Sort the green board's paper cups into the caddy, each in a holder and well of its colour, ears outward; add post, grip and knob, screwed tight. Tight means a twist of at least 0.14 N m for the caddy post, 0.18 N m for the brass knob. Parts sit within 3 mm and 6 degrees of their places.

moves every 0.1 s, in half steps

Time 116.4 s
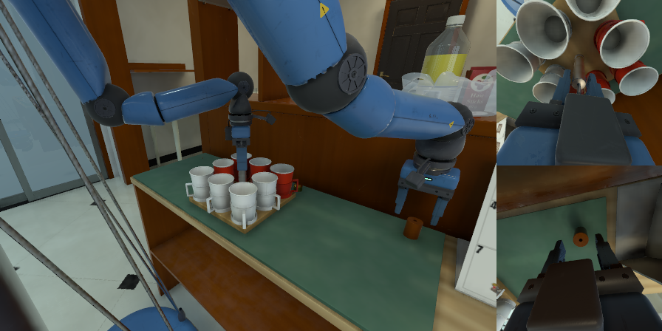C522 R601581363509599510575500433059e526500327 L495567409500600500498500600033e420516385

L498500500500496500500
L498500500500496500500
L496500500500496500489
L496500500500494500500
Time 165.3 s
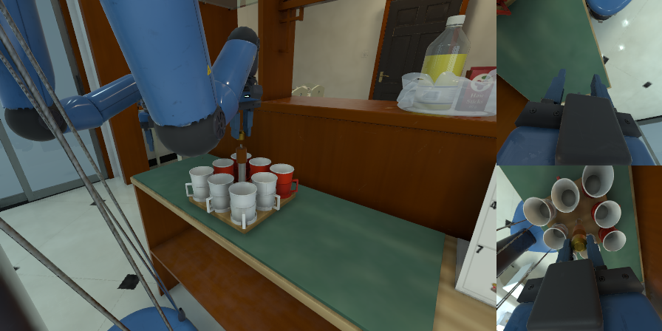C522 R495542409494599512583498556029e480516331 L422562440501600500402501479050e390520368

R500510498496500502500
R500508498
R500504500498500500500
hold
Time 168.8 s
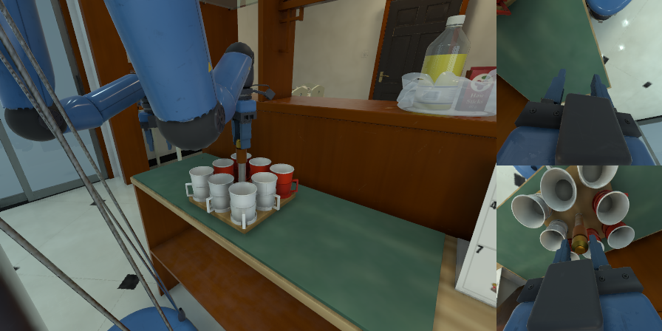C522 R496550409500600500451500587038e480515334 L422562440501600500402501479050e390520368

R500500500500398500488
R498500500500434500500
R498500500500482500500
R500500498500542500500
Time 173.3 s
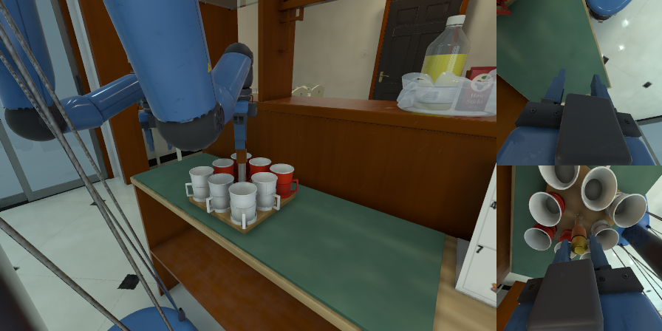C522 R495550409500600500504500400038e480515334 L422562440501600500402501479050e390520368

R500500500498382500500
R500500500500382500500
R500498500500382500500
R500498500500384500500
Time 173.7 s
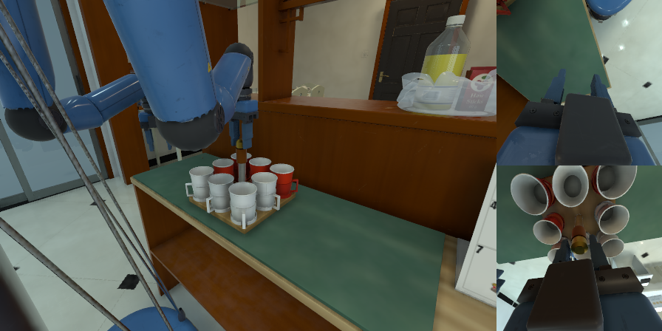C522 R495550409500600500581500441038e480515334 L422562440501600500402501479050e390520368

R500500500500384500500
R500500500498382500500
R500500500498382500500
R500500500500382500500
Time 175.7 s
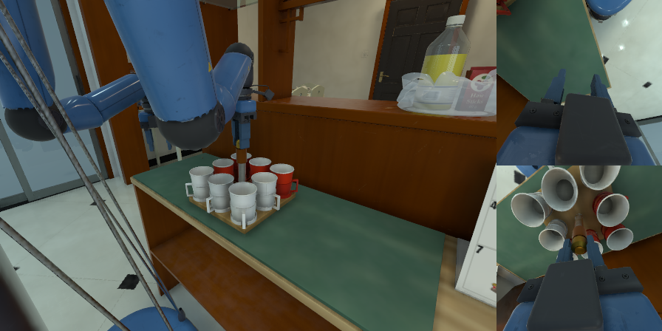C522 R495550409500600500457500591030e480515334 L422562440501600500402501479050e390520368

R500500500500618498500
R500500500500618498500
R500500500500618500500
R500500500500616500500
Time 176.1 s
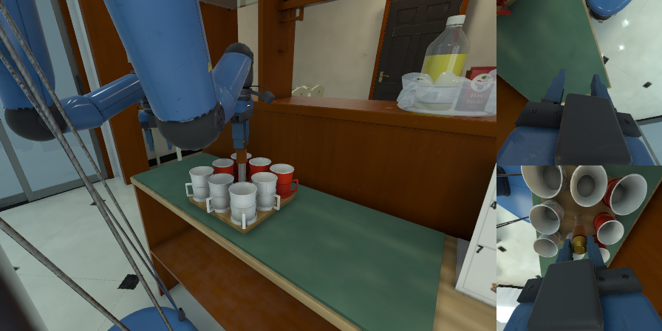C522 R495550409500600500534500594030e480515334 L422562440501600500402501479050e390520368

R500500500500616500500
R500500500502618500500
R500500500502618500500
R500500500500618500500
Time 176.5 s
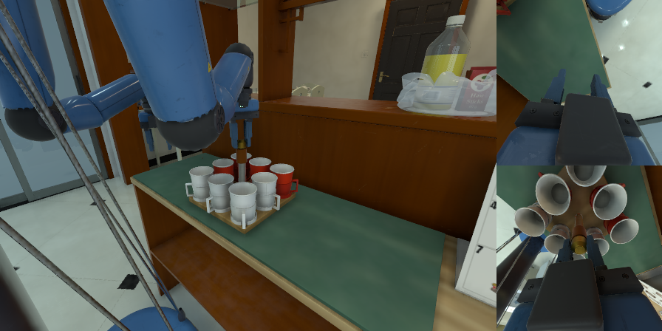C522 R495550409500600500597500522030e480515334 L422562440501600500402501479050e390520368

R500500500500618500500
R500500500500616500500
R500500500500616500500
R500500500500618500500
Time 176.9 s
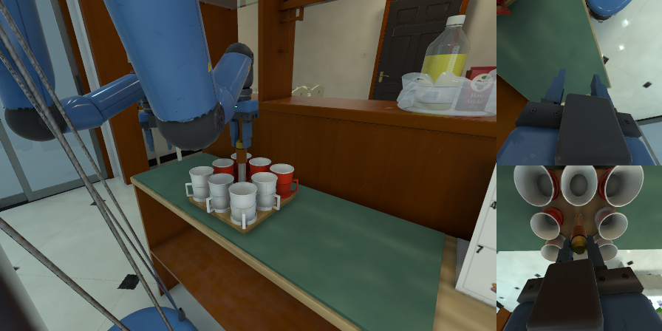C522 R495550409500600500579500438030e480515334 L422562440501600500402501479050e390520368

R500500500500618500500
R500500500500618500500
R500500500500618500500
R500500500500616500500
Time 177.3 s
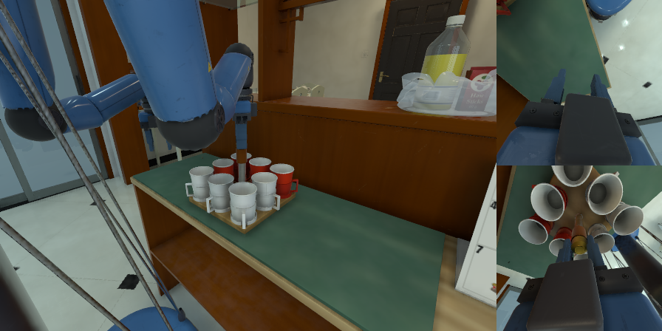C522 R495550409500600500501500400030e480515334 L422562440501600500402501479050e390520368

R500500500500616500500
R500500500500618500500
R500500500500618500500
R500502500500618500500
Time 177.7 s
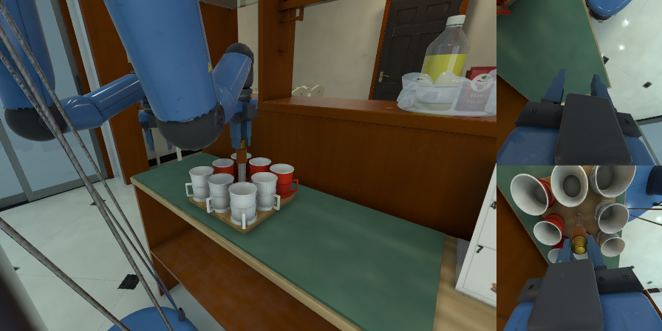C522 R495550409500600500423500436030e480515334 L422562440501600500402501479050e390520368

R500502500500618500500
R500502500500610500515
R500502500500570500509
R500500500500530500500
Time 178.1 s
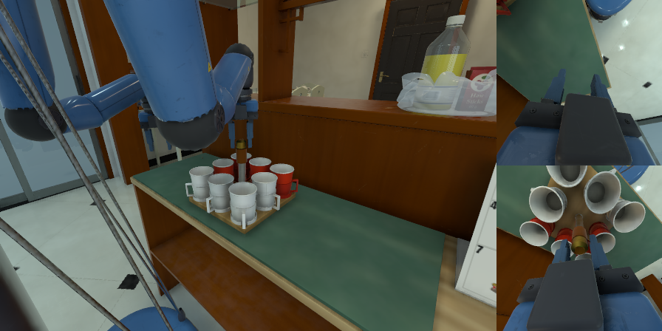C522 R495550409500600500400500496044e480515334 L422562440501600500402501479050e390520368

R500500500 L500500500
hold
hold
hold
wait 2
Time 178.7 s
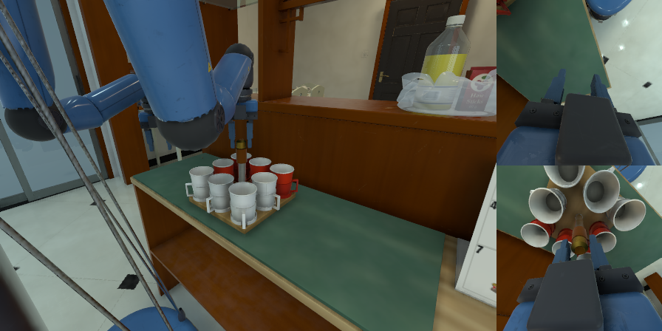C522 R495550409500600500400500498039e480515334 L422562440501600500402501479050e390520368

R500500500500450500500
R500498498500400500500
R500498498500384500500
R500500498500384500500
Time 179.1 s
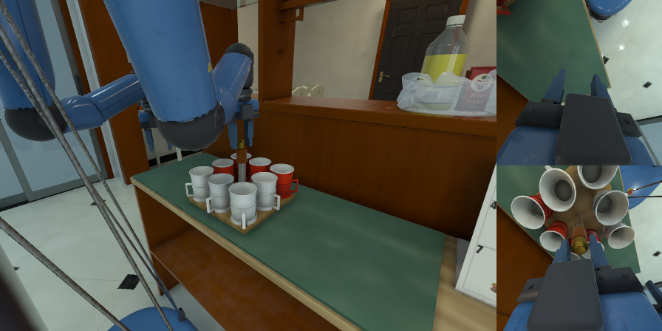C522 R495550409500600500412500452039e480515334 L422562440501600500402501478050e390520368

R500500500500384500500
R500500500500382500500
R500500500500382500500
R500500500500382500500
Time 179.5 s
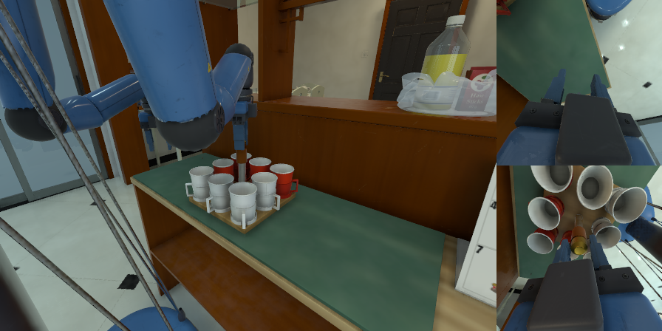C522 R495550409500600500494500400039e480515334 L422562440501600500402501479050e390520368

R500498500500384500500
R500498500500384500500
R500500500500382500500
R500500500500382500500
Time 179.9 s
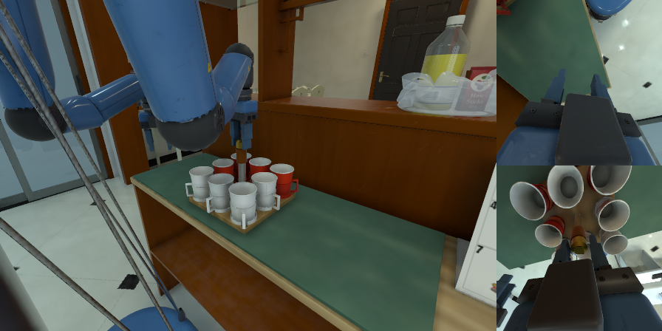C522 R495550409500600500573500432039e480515334 L422562440501600500402501479050e390520368

R500500500500382500500
R500500500500382500500
R500500500500384498500
R500498500500384498500
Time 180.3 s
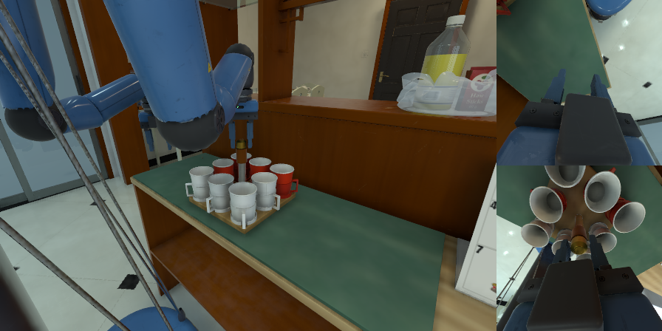C522 R495550409500600500600500504039e480515334 L422562440501600500402501479050e390520368

R500498500500382500500
R500500500500382500500
R500500500500384498500
R500500498498384498500
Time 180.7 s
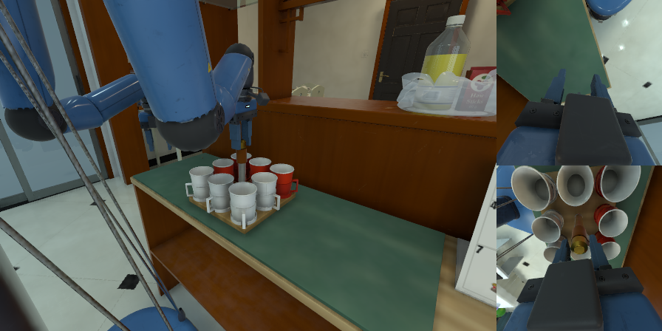C522 R495550409500600501551499586039e480515334 L422562440501600500402501479050e390520368

R500500498498382500500
R500500500500382500500
R500498500500384500500
R500498500500384500500
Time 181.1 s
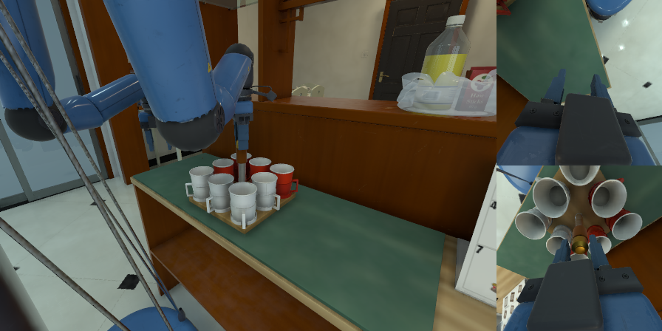C522 R495550409500600500465500594039e480515334 L422562440501600500402501479050e390520368

R500500500500382500500
R500500500500390500488
R498500500500428500500
R500500500500478500500
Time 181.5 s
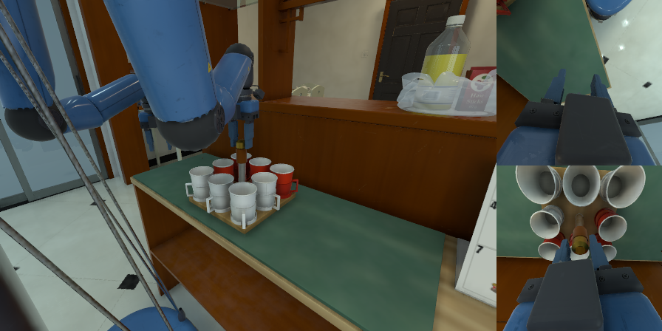C522 R495550409500600500411500545039e480515334 L422562440501600500402501479050e390520368

R500500500500542500500
R500500500500592500500
R500500500500614500500
R500500500500618500500
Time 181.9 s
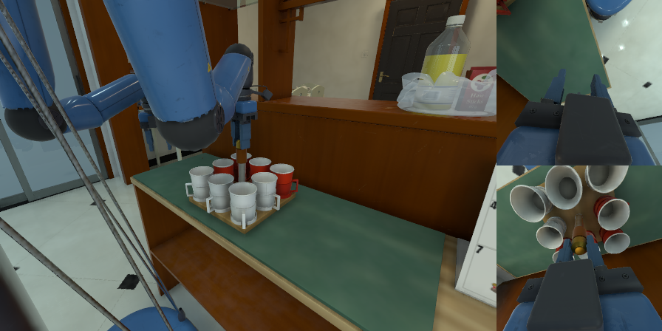C522 R495550409500600500447500585029e480515334 L422562440501600500402501478050e390520368

R500500500500618500497
R502500498500618500497
R502500498500618500497
R502500498500618500500
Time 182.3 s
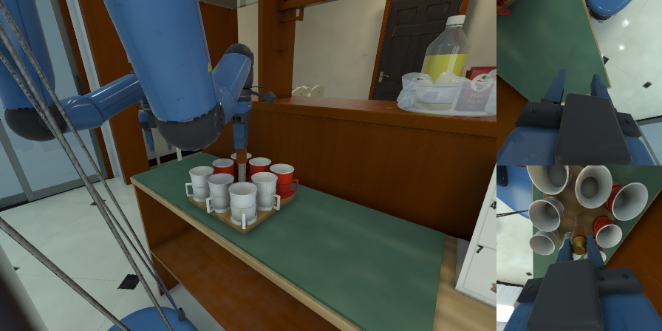C522 R495550409500600500534500594029e480515334 L422562440501600500402501478050e390520368

R500500498500618500500
R500500498500618500500
R502500498500616500500
R502500498500616500500
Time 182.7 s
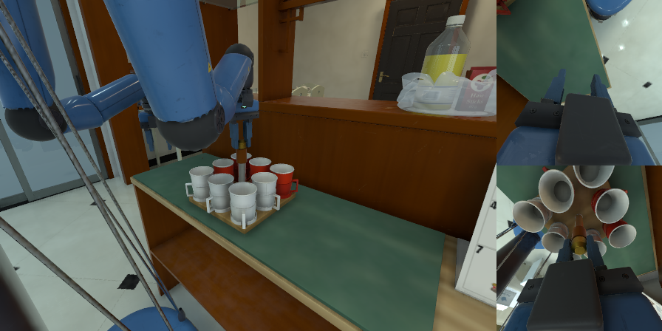C522 R495550409500600500594500533029e480515334 L422562440501600500402501478050e390520368

R500500498500618498500
R500500498500618500500
R500500498500618500500
R500500498500618500500
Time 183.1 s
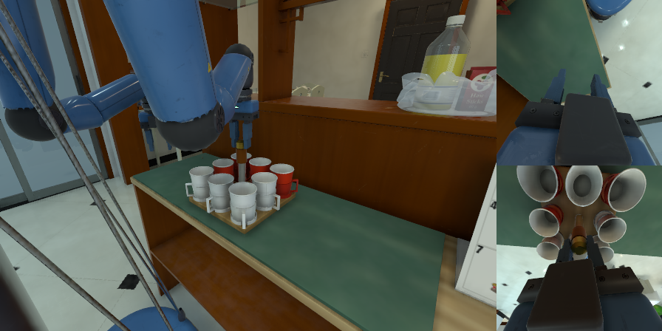C522 R495550409500600500590500457029e480515334 L422562440501600500402501479050e390520368

R500500498500618500500
R500500498500616500500
R500500498500616500500
R500500498500618500500
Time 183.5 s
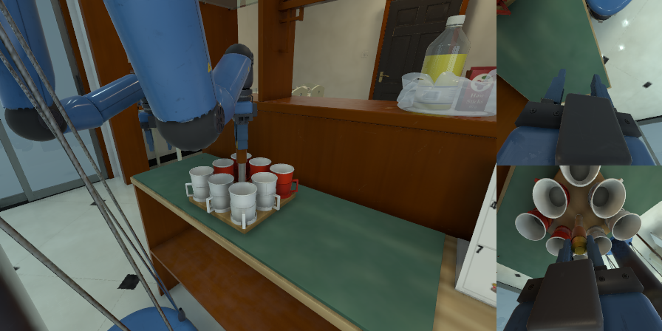C522 R495550409500600500513500401029e480515334 L422562440501600500402501479050e390520368

R500500498500618500500
R500500500500618500500
R500500500502618500500
R500500500502616500500
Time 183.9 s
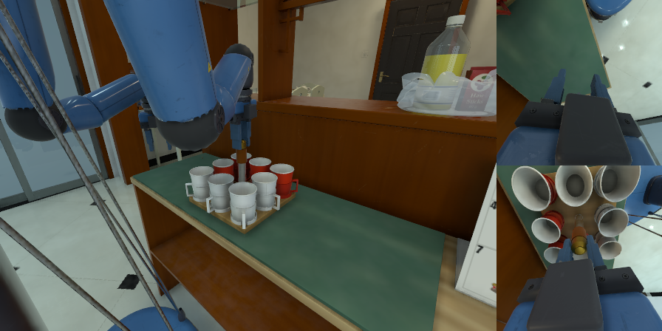C522 R495550409500600500430500428029e480515334 L422562440501600500402501479050e390520368

R500500500500616500500
R500500498500610500509
R500500500500572500500
R500500500500530500500
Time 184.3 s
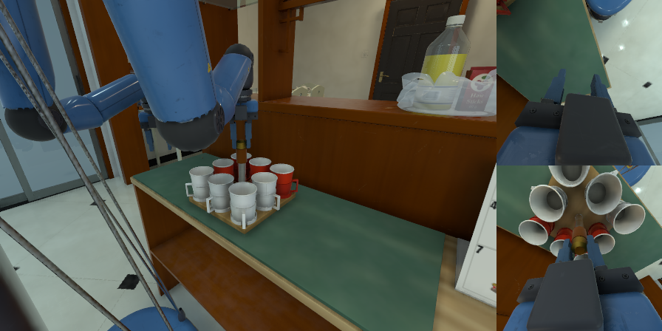C522 R495551409500600500400500494037e480515334 L422562440501600500402501479050e390520368

hold
hold
hold
hold
R500498500500450500500
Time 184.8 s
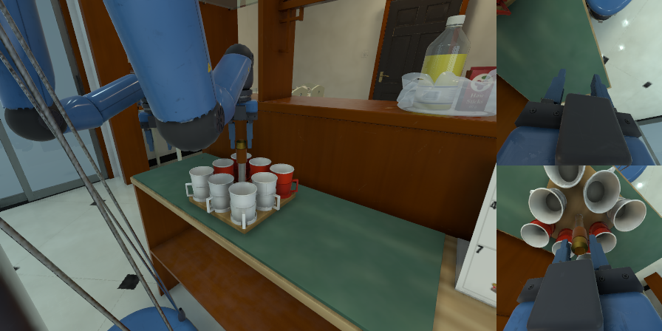C522 R495551409500600500400500498038e480515334 L422562440501600500402501479050e390520368

R500498500500402500500
R500498500500384500500
R500500500500382500500
R500500500500382500500
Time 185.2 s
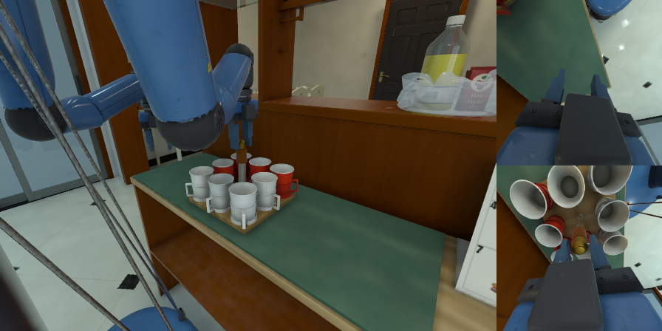C522 R495550409500600500433500426038e480515334 L422562440501600500402501479050e390520368

R500500500500384500500
R500500498500384500500
R500500498500382500500
R500498500500382500500
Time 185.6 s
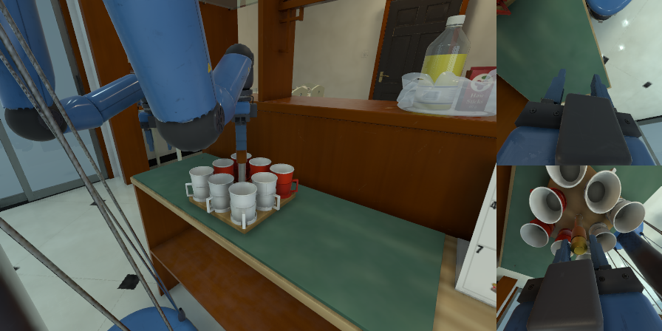C522 R495550409500600500516500401038e480515334 L422562440501600500402501479050e390520368

R500498500500384500500
R500500500500384500500
R500500500500382500500
R500500500500382498500
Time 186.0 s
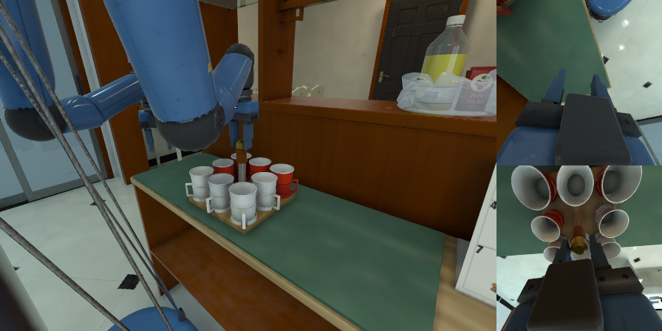C522 R495550409500600500587500450038e480515334 L422562440501600500402501478050e390520368

R500500500500382498500
R500500500498382500500
R500498500498384500500
R500498500500384500500
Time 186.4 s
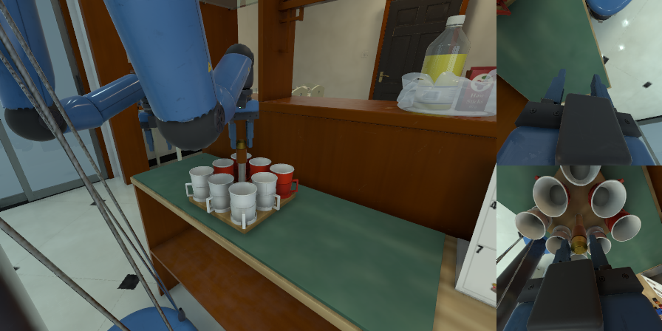C522 R495550409500600500593500536038e480515334 L422562440501600500402501479050e390520368

R500500500500382500500
R500500500500382500500
R500500500500384500500
R500500500500384500500
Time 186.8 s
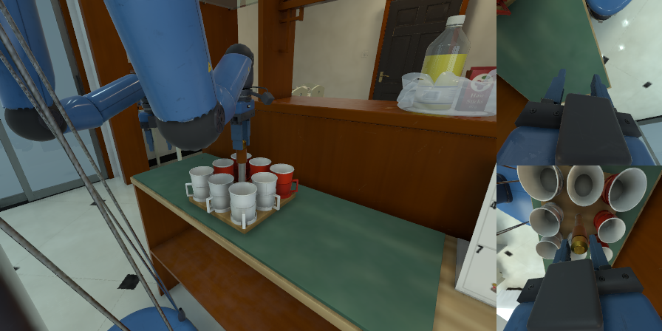C522 R495550409500600500531500595038e480515334 L422562440501600500402501479050e390520368

R500500498500382500500
R500498500500382500500
R500498500500382500500
R500500500500382500500
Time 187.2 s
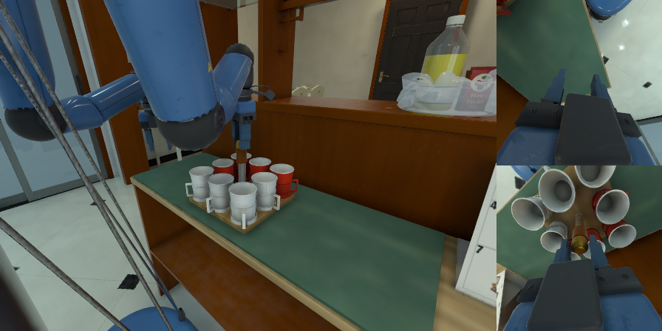C522 R495550409500600500445500583038e480515334 L422562440501600500402501479050e390520368

R500500500500392500488
R500500500500430500500
R500500500500478500500
R500500498500542500500
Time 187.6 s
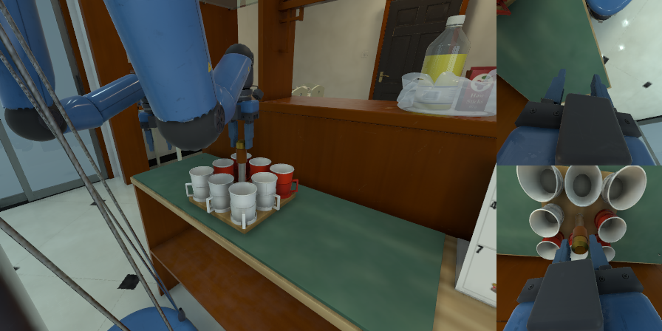C522 R496550409500600500410500544038e480515334 L422562440501600500402501479050e390520368

R500498498500592500500
R500498500500614500500
R500498500500618500500
R500498498500618500497
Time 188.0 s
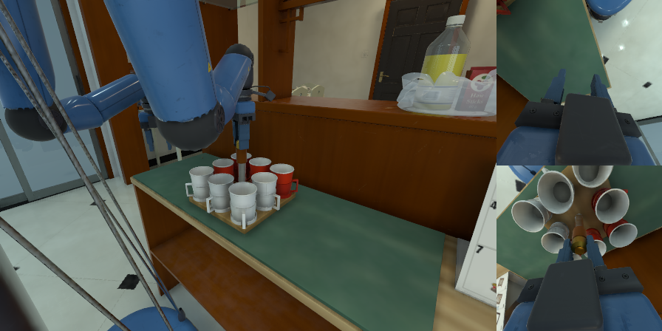C522 R495550409500600500468500595029e480515334 L422562440501600500402501478050e390520368

R500498500500618500497
R500498500500616500500
R500498498500616500500
R500498498500618500500
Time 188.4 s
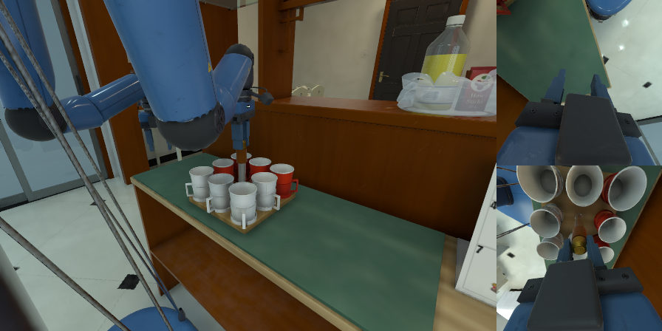C522 R495550409500600500543500590029e480515334 L422562440501600500402501479050e390520368

R500498500500618500500
R500498500500618500500
R500498500500618500500
R502498500500616500500
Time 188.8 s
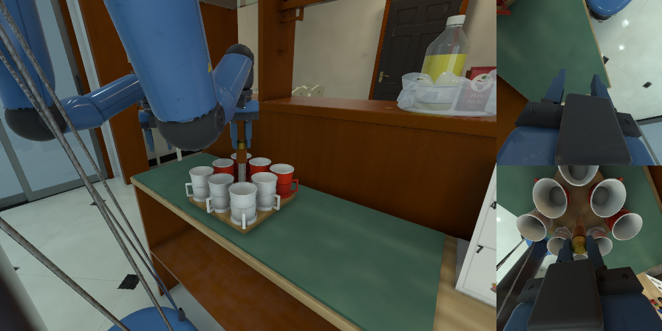C522 R495551409500600500598500522029e480515334 L422562440501600500402501479050e390520368

R502498500500616500500
R500498498500618498500
R500498498500618500500
R500498500500618500500
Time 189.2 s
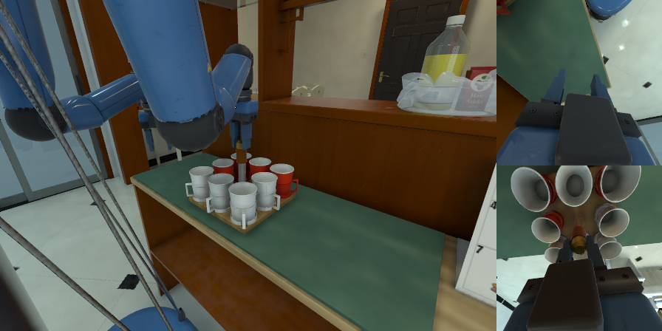C522 R495551409500600500579500438029e480515334 L422562440501600500402501478050e390520368

R500498500500618500500
R502498498500616500500
R502498498500618500500
R500498500500618500500
